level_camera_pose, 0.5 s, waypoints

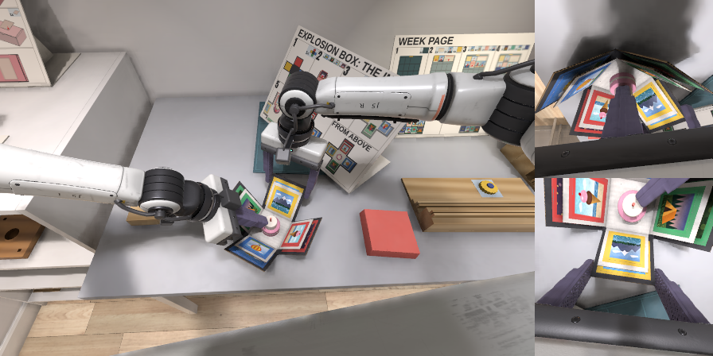R 53 494 340, 0 100 -1, -89 0 46, 97. L -15 514 245, 58 80 18, -30 0 95, 0. Base. Head -10 54. Camera 564, 0 81 59, 100 0 0
R513624335500600499411500546097 L496628311558580518470500595000 B500500500 E500500

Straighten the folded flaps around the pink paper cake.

R510617328492598485411500545094 L496630311556581518470500595000 B500500501 E500496
